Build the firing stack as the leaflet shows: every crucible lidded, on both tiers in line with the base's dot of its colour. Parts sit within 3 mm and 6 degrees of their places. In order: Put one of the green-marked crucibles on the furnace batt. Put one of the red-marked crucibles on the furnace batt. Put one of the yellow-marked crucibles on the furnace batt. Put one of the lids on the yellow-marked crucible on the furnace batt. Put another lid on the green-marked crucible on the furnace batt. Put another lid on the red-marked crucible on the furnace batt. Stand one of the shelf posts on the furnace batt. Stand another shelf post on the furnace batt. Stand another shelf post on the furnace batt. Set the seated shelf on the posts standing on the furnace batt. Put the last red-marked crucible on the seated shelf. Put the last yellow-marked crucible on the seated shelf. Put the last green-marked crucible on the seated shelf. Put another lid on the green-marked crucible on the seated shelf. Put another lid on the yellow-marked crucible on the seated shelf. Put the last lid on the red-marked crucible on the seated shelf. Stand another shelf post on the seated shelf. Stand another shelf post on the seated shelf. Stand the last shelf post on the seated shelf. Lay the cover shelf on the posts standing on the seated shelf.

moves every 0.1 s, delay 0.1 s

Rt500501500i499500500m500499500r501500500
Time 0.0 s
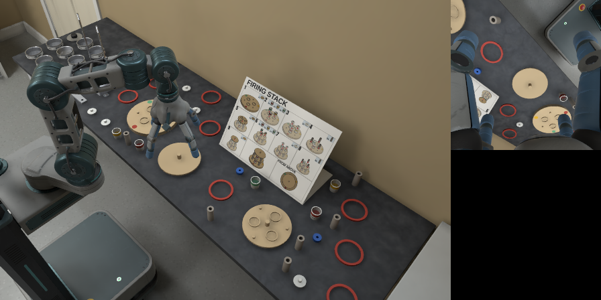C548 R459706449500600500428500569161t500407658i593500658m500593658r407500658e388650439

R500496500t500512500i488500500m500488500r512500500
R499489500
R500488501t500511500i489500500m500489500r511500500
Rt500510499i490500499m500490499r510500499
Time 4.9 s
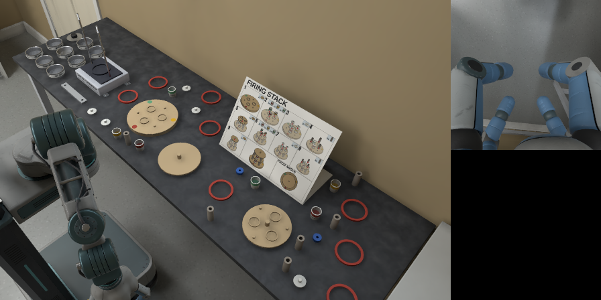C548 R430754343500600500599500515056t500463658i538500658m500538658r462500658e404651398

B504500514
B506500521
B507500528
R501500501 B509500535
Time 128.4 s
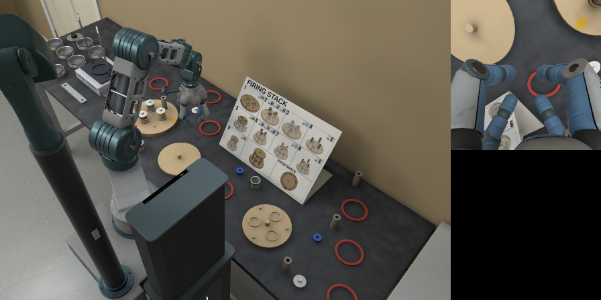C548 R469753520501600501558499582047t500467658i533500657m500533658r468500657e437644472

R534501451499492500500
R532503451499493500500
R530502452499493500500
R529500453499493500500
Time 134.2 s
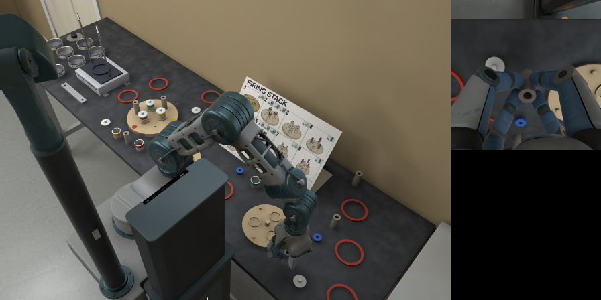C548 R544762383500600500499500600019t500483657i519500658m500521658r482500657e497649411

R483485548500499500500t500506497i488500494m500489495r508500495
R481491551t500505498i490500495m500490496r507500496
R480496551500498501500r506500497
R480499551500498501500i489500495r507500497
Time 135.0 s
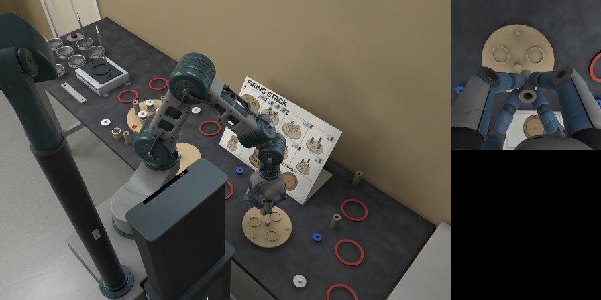C548 R528755424501600500495500600018t500484657i519500658m500521658r482500657e476640435

R474499549500497501500t500506497i487500494m501487494r509500496
R474498548501497500500i486500493m501486493r510500495
R473499546501497500500m501486493
R473501544m501487494
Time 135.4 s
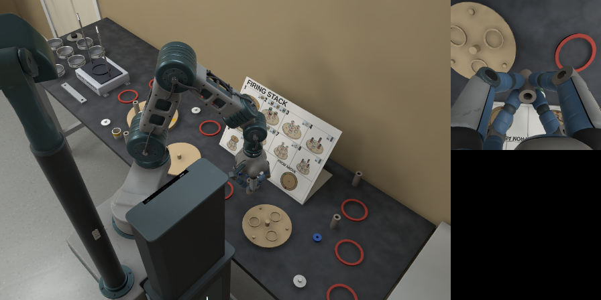C548 R517755445500600500491500600018t500484657i518500658m500521658r482500657e466638443

R471501545500498500500m501487494
R469500547500497500500
R466500545501497500500m501487494
R464501542501497501500m501487494
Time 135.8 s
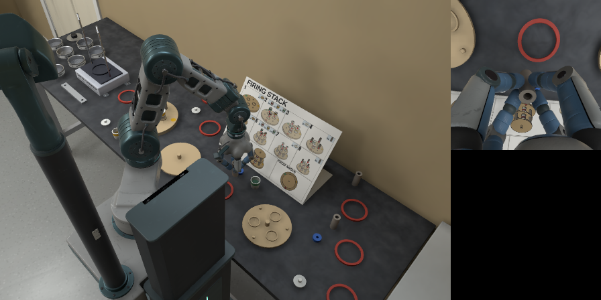C548 R504755464501600499487501599017t500484657i518500657m500520658r482500657e456637450

R463500541500497501500m501487494
R463500542500497500500t500506497m501487494
R463500542501497500500m502487494
R464500540501497500500m502487494
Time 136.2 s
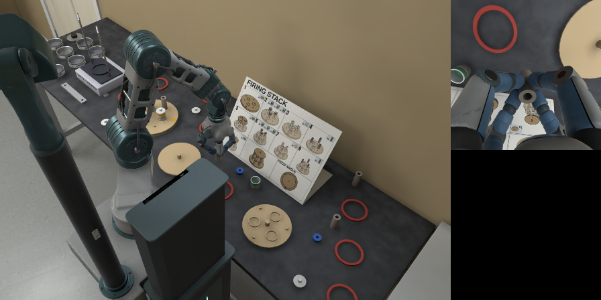C548 R489755482500600500483501599017t500484657i518500657m500520658r482500657e447637456

R464498540m502487494
R462498541500498500500m502487493
R459499540500497501500m502487493
R457500538500497501500m502487493
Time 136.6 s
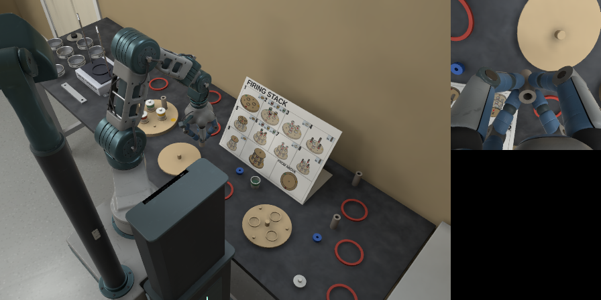C548 R475755498501600500481500598017t500484657i518500657m500520658r482500657e439639461

R457500534501497500500m502487494r510501495
R457499532501497500500m502487494r510501495
R457499531m502487494r510501495
R457500531500498500500i486501493m502487494r510501495
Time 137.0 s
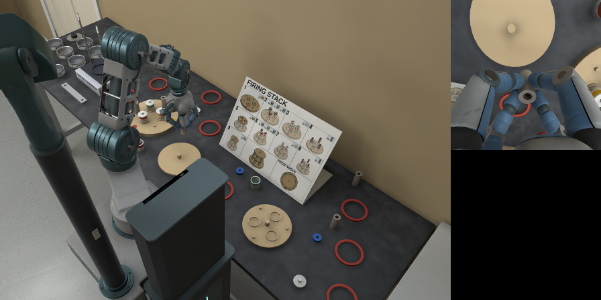C548 R455754515500600500476500597017t500484657i518500657m500521657r482500657e431641467

R456500531i486501493m502487494r510501495
R455499532i486501493m502487494r510501495
R457501529501499501500t500505498i488501494m502488495r508501496
R462505524t500506497i487501493m502487494r510501495
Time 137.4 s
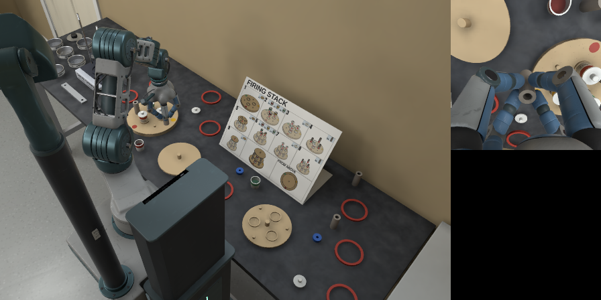C548 R436754528501600499474501597017t500484657i518500657m500521657r482500657e422644474

R475510516i486501493m502487494r510501495
R487513509t500504498i488501494m502488495r508501496
R496510504t500505498i488501494m502487495r509501496
Rt500503499i491501496m502490496r506501498
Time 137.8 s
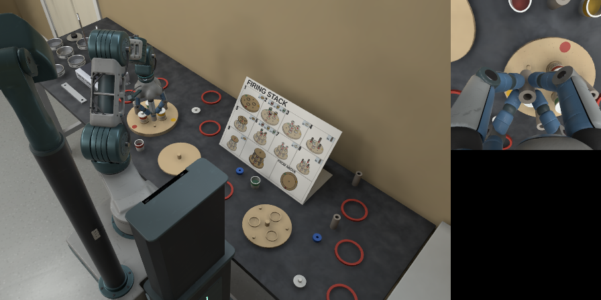C548 R424758536500600500473500596018t500484656i518500657m500521657r482500657e417649479

Ri490501495m502489495r506501497
Ri490501495m502489495r506501497
R500501500i490501495m502489495r507501497
R499507499502500500500i490501495m502490495r507501497
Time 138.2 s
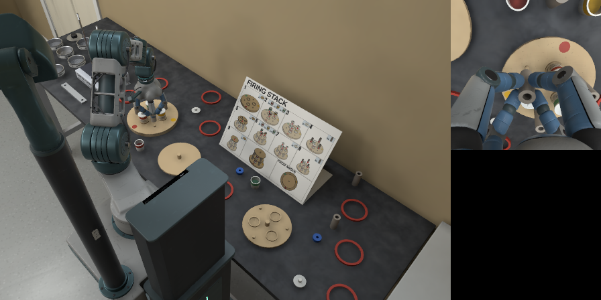C548 R424759536500600500473500596018t500484657i518500657m500521658r481500657e417649480

R499513499503500500500i490501495m502490495r507501497
R499516499503500500500i490501495m502490495r507501497
R500516500i490501495m502490496r507501497
R500514499i489501495m502489495r507501496
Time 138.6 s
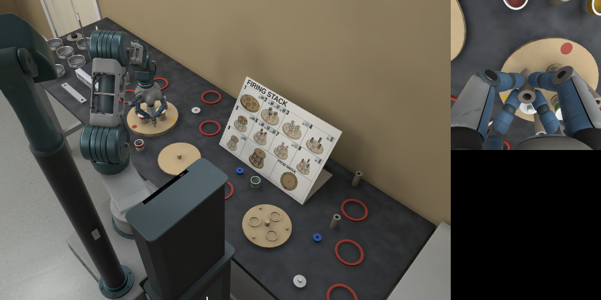C548 R424764536500600503473497596018t500484657i518500657m500521657r481500657e417650481

R500511499i490501495m502490496r507501497
Ri490501495m502490495r507501497
Ri490501495m502490495r507501497
R500501499t500504498i489501495m502488495r508501496
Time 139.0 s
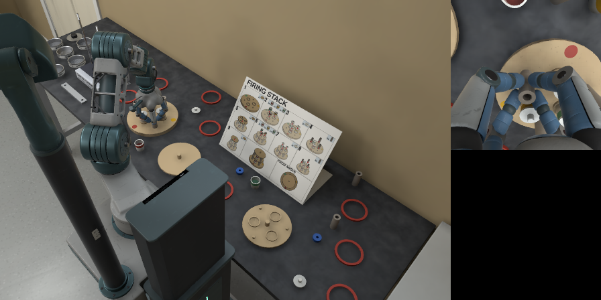C548 R424768536500600504473496596018t500484657i518500657m500521658r481500657e418652483

Ri490501496m502490496r507501497
Rt500503499i492501497m501492497r506501498
Rt500501500i497500499m500497499r502500499
Rt500499500i501500500m500501500r499500500
Rt500496500i503500500m500503500r497500500
Rt500494500i505500500m500505500r495500500
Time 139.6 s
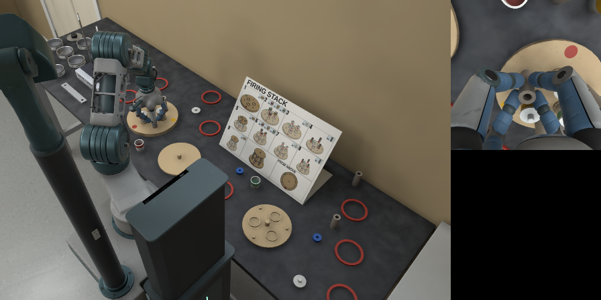C548 R424768536500600504473496596020t500483657i519500658m500522658r480500657e418652483

Rt500491500i508500499m500507499r492500500
Rr495500500
Ri504500500m500501500
R500499500
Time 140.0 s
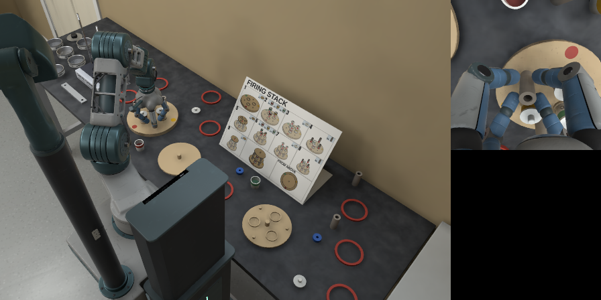C548 R424769536500600504473496596035t500475657i526500657m500529657r474500657e418652483

R500492500
R499483500
R500473499m500499500
R504468497
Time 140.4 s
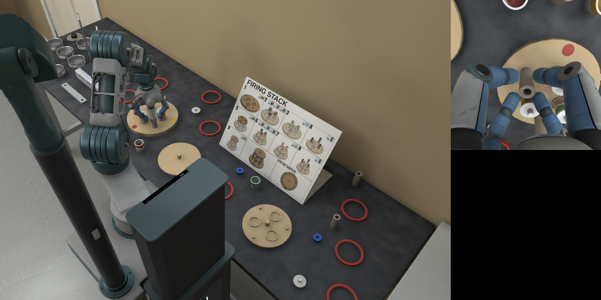C548 R424764536500600504473496596034t500474657i527500657m500527658r474500657e417650481

R513471491
R523480483e505488480
R534489476499501500500
R541496471
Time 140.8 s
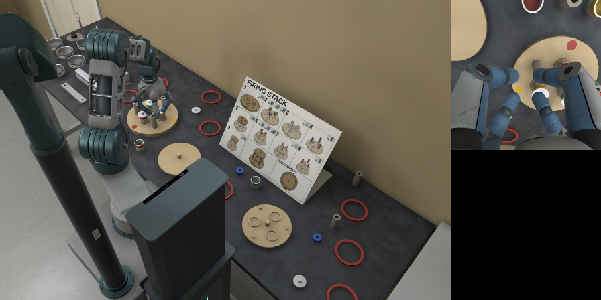C548 R431753531500600504474496596034t500474657i527500657m500526658r474500657e418644473

R545499469499502499500
R544501468499502500500
R542500465499503500500
R542500464499503500500
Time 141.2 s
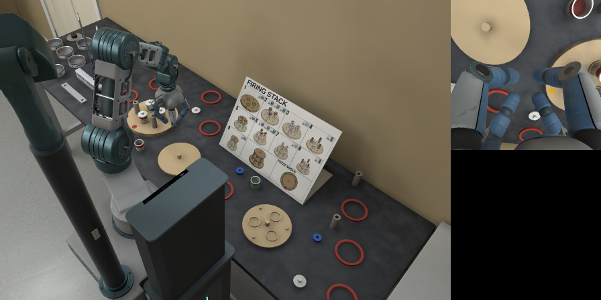C548 R449753517500600503476497597034t500474657i527500657m500526658r474500657e426640466

R542501465499503500500
R541502465499503500500
R541502464499503499500
R542502462499504499500
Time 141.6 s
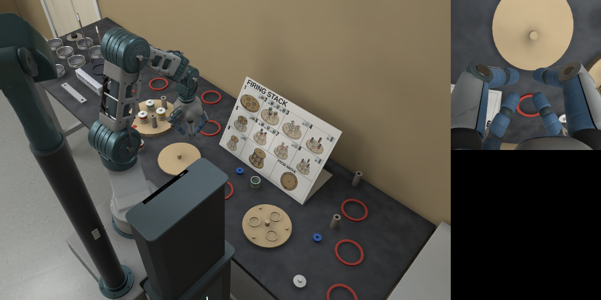C548 R467753502500600503480497598034t500474657i527500657m500526658r474500657e433638460

R541502462499504500500
R540503462499503500500
R538502461499503500500
R536501459499503500500
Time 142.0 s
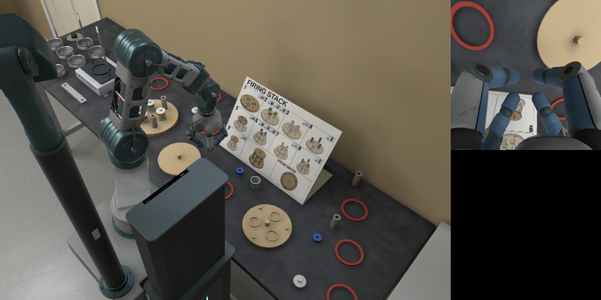C548 R484754486500600502485498599034t500474657i527500657m500526658r474500657e442637456

R536500457499503500500
R536500455499503500500
R535500455499504500500
R534500456499504499500
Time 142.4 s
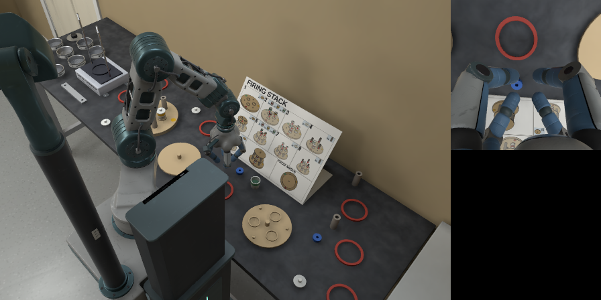C548 R499754467500600501490499599034t500474657i527500657m500526658r474500657e452637451

R533501457499503499500
R533502457499503500500
R533502456499503500500
R532502455499503500500
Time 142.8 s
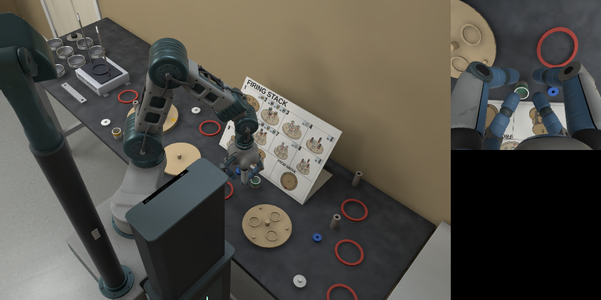C548 R514755449500600501494499600034t500474657i527500657m500526658r474500657e462637445

R531501455
R530501454500502499500
R527505453500502499500
R524510456
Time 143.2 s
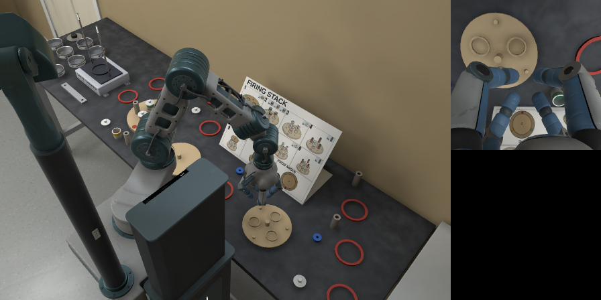C548 R527756429500600500497500600034t500474657i527500657m500526658r474500657e474639438

R516514470
R508515484
R502509494
R501503499
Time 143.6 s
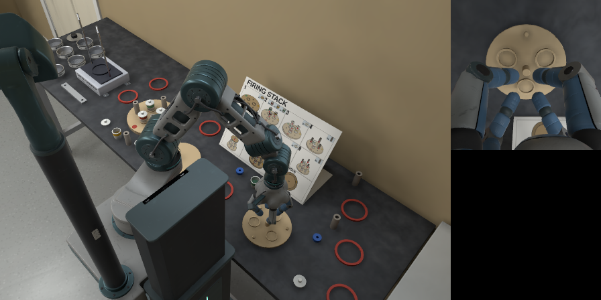C548 R533761418500600500498500600034t500474657i527500657m500526658r474500657e485643430

hold
hold
R499508501m500499500
R499517502t500504498i491500496m500491496r508500497
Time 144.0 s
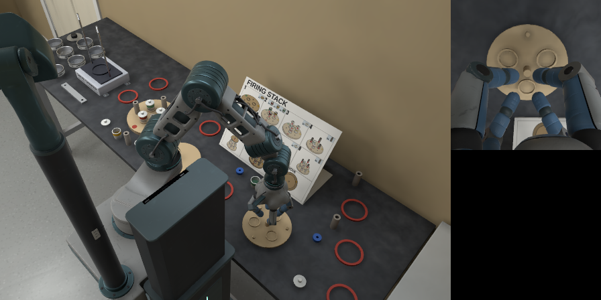C548 R533762418501600500498500600034t500474657i527500657m500526658r474500657e485643430

R500526502t500502501i497500500m500498500r502500501
R501530501500501500500t500506498i489500496m500488495r511500496
R500526500t500513494i481500490m500480490r519500490
R500517499t500503499i497500499m500496499r504500499
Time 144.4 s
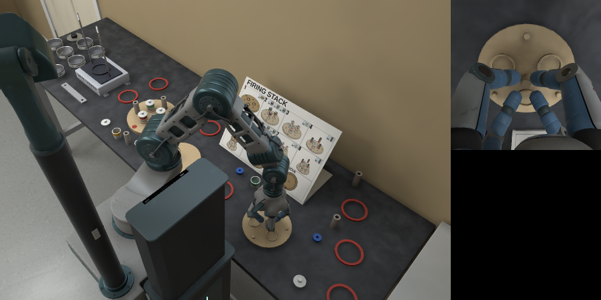C548 R533772418500600500498500600026t500477657i521500656m500521656r478500656e492648429

R500508499t500495503i508500504m500509504r492500504
Rt500491505i512500506m500514506r487500506
Ri511500505m500513505r488500505
R500500500i504500502m500504502r496500502
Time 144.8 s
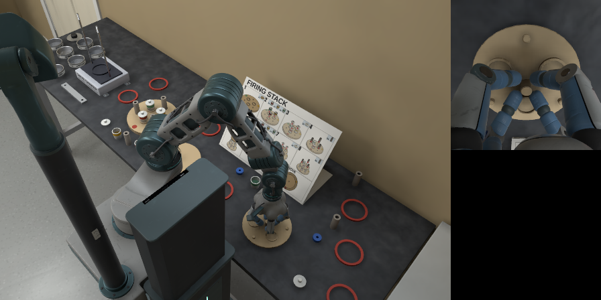C548 R533776418500600500499500600024t500478657i521500656m500521656r479500656e494651428

Rt500503501i497500501m500496500r505500500
Ri496500500
Rt500504500i495500500m500493499r507500499
Rt500505500i495500500m500494500r506500500
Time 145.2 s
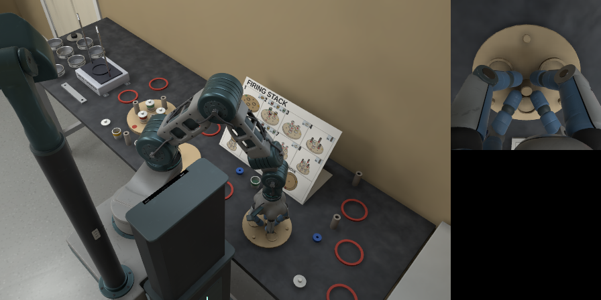C548 R533776418500600500499500600023t500481658i520500658m500522658r479500658e494651428

Rt500505500i495500500m500495500r505500500
Rt500505500i495500500m500495500r505500500
Rt500505500i495500500m500495500r506500500
Rt500502499i496500498m500496498r504500498
Rt500507496i489500494m500488494r512500494
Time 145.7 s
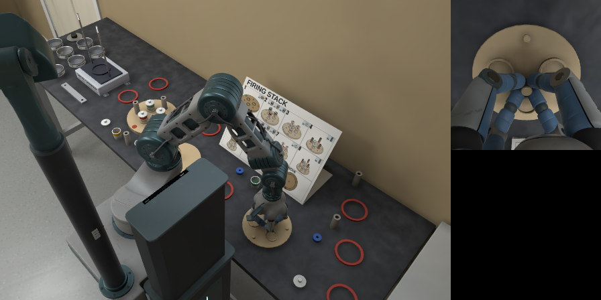C548 R533776418500600500499500600012t500486658i516500658m500517658r484500659e494651428

Rt500512492i481500488m500481488r519500488
Rt500514492i479500487m500479487r521500487
R500497500i480500488
R500493500t500512493
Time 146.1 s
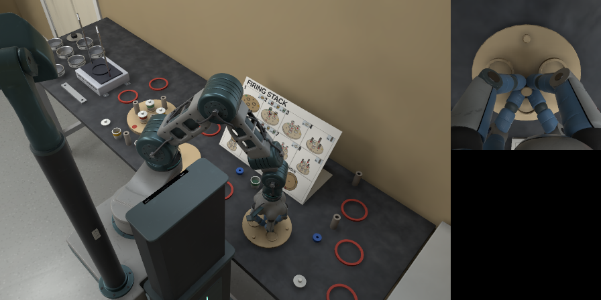C548 R533776418500600500499500600010t500487657i514500657m500516657r486500657e495651428

R500490500
R499488500
R499485500
R500485500
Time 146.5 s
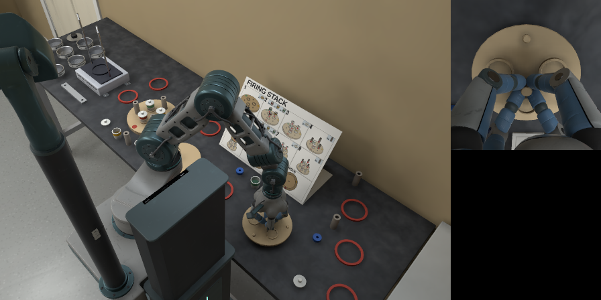C548 R533772418501600500499500600010t500487657i514500657m500516657r486500657e492649429

R500491500
R500497500
hold
hold
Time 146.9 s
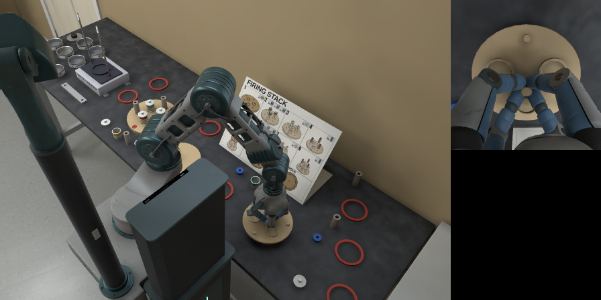C548 R533770418500600500499500600010t500487657i514500657m500516657r486500657e490647429

R499491502
R497483506
R492479516500499500500
R486480527500498500500
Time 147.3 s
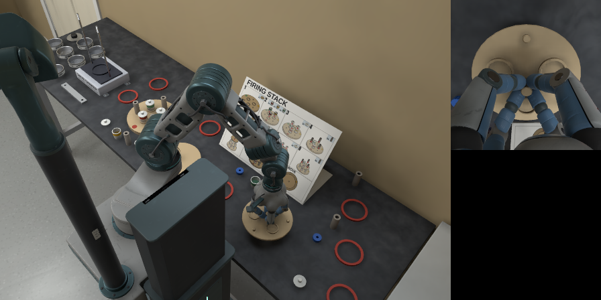C548 R532765420501600500499500600010t500487657i514500657m500516657r486500657e488645430

R479485539500497500500
R473490547500495501500
R471492549500493501500
R472492548500492500500
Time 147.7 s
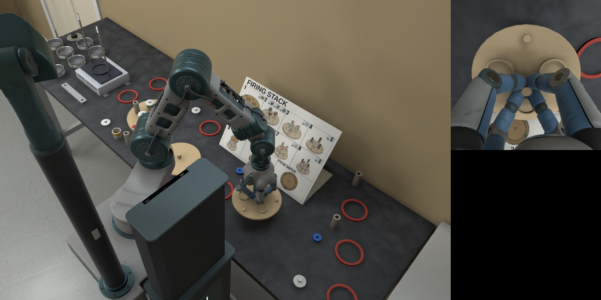C548 R522760437500600500493500600010t500487656i514500657m500516657r486500657e476641439

R470492547500490500500
R467493548500488500500
R466494547501488501500
R467494547501488501500
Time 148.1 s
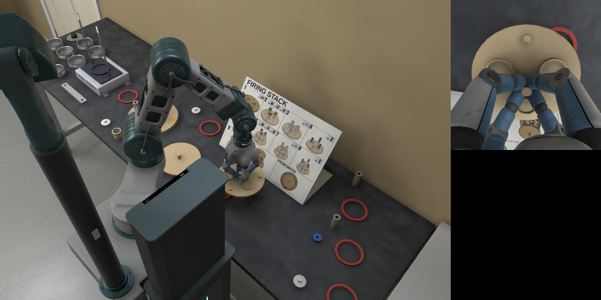C548 R511757455501600499480501598010t500487656i514500657m500516657r486500657e463638447

R468495547500488500500
R467496547500488500500
R466496545501488500500
R465495543501488501500
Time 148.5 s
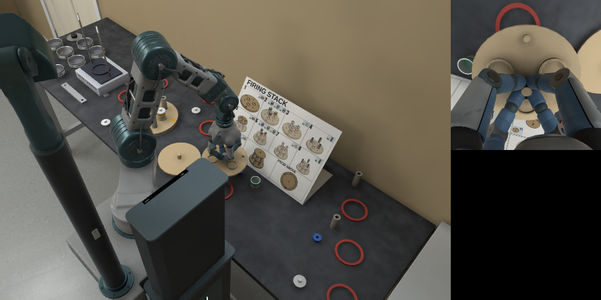C548 R497756475500600500463501593010t500487656i514500657m500516657r486500657e453638454

R465494543501488501500
R465494544500488500500
R465494542500488500500
R464495540501488500500
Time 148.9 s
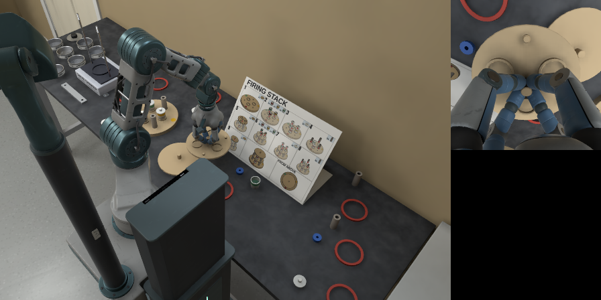C548 R480754496500600500445500584010t500487656i514500657m500516657r485500657e444638459

R463495540501488500500
R460495542501488501500
R459495543501488501500
R459495543500488500500
